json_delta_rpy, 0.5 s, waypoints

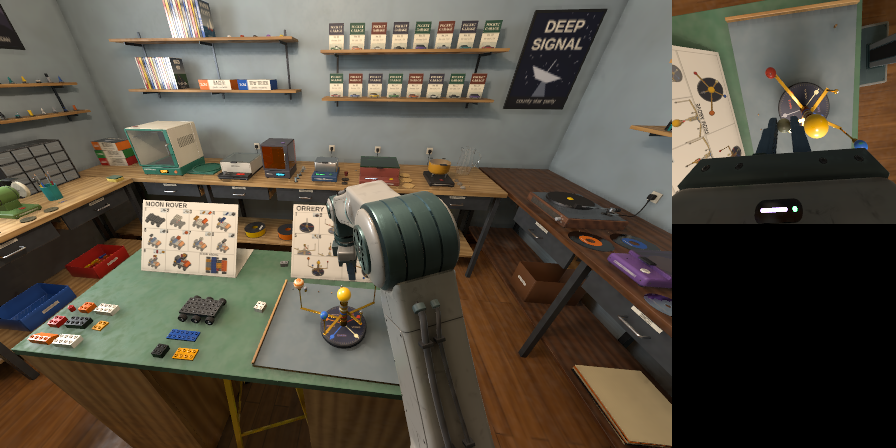R 560 135 206, -1 -14 -99, -100 9 -1, 18. Base. Camera 13 155 717, 85 5 -53, 5 -100 0

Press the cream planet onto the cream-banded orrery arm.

{"arm": {"position": {"x": -94.9, "y": -23.9, "z": -11.3}, "rotation": {"roll": 0.0, "pitch": 0.6, "yaw": -37.9}, "grip": 0.00}}
